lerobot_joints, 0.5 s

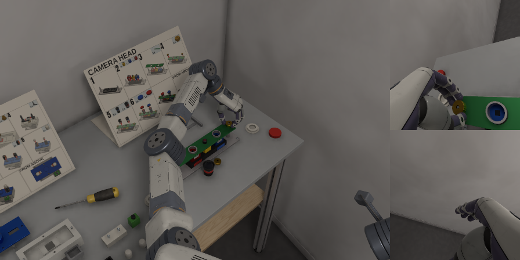R joints 117 13 -83 93 -100 96 -101, 519 42 274, 0 0 -100, 100 0 0, 96, tips 15 -12 123, 21 106 124, 4 106 125, -13 107 122, -28 104 102. L joints 53 80 -26 37 101 -94 -76, 410 739 80, 0 0 -100, -85 53 0, 18, tips 16 -29 125, 24 -62 125, 7 -62 125, -10 -43 56, -22 -42 51. Torso joints 606. Base. Camera -17 -206 1097, 21 67 -72, 95 -30 0
{"right_j1.pos": 116.9, "right_j2.pos": 13.0, "right_j3.pos": -82.7, "right_j4.pos": 93.4, "right_j5.pos": -99.6, "right_j6.pos": 95.5, "right_j7.pos": -100.7, "right_grip.pos": 100, "right_thumb_x.pos": 15.0, "right_thumb_y.pos": -11.9, "right_thumb_z.pos": 123.1, "right_index_x.pos": 21.1, "right_index_y.pos": 105.6, "right_index_z.pos": 124.2, "right_middle_x.pos": 4.0, "right_middle_y.pos": 106.2, "right_middle_z.pos": 125.3, "right_ring_x.pos": -12.5, "right_ring_y.pos": 106.7, "right_ring_z.pos": 121.6, "right_little_x.pos": -28.1, "right_little_y.pos": 104.4, "right_little_z.pos": 102.2, "left_j1.pos": 53.4, "left_j2.pos": 80.1, "left_j3.pos": -26.4, "left_j4.pos": 37.5, "left_j5.pos": 100.7, "left_j6.pos": -93.6, "left_j7.pos": -76.0, "left_grip.pos": 19, "left_thumb_x.pos": 15.6, "left_thumb_y.pos": -28.9, "left_thumb_z.pos": 124.7, "left_index_x.pos": 24.1, "left_index_y.pos": -62.2, "left_index_z.pos": 125.0, "left_middle_x.pos": 6.5, "left_middle_y.pos": -62.0, "left_middle_z.pos": 124.9, "left_ring_x.pos": -10.0, "left_ring_y.pos": -43.1, "left_ring_z.pos": 55.5, "left_little_x.pos": -22.0, "left_little_y.pos": -42.2, "left_little_z.pos": 50.8, "t1.pos": 605.9, "forward.pos": 0.0, "left.pos": 0.0, "turn_left.pos": 0.0}

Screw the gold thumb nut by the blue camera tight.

{"right_j1.pos": 116.8, "right_j2.pos": 13.2, "right_j3.pos": -82.7, "right_j4.pos": 93.5, "right_j5.pos": -99.6, "right_j6.pos": 95.5, "right_j7.pos": -100.7, "right_grip.pos": 100, "right_thumb_x.pos": 14.9, "right_thumb_y.pos": -11.9, "right_thumb_z.pos": 123.1, "right_index_x.pos": 21.1, "right_index_y.pos": 105.6, "right_index_z.pos": 124.3, "right_middle_x.pos": 3.9, "right_middle_y.pos": 106.2, "right_middle_z.pos": 125.3, "right_ring_x.pos": -12.6, "right_ring_y.pos": 106.7, "right_ring_z.pos": 121.6, "right_little_x.pos": -28.1, "right_little_y.pos": 104.4, "right_little_z.pos": 102.2, "left_j1.pos": 33.1, "left_j2.pos": 99.0, "left_j3.pos": -40.9, "left_j4.pos": 60.1, "left_j5.pos": 127.6, "left_j6.pos": -61.3, "left_j7.pos": -50.0, "left_grip.pos": 33, "left_thumb_x.pos": 15.9, "left_thumb_y.pos": -22.6, "left_thumb_z.pos": 124.0, "left_index_x.pos": 24.0, "left_index_y.pos": -68.5, "left_index_z.pos": 125.0, "left_middle_x.pos": 6.6, "left_middle_y.pos": -69.2, "left_middle_z.pos": 124.9, "left_ring_x.pos": -10.0, "left_ring_y.pos": -41.5, "left_ring_z.pos": 58.0, "left_little_x.pos": -22.0, "left_little_y.pos": -41.2, "left_little_z.pos": 52.8, "t1.pos": 605.8, "forward.pos": -0.1, "left.pos": -0.1, "turn_left.pos": 0.0}
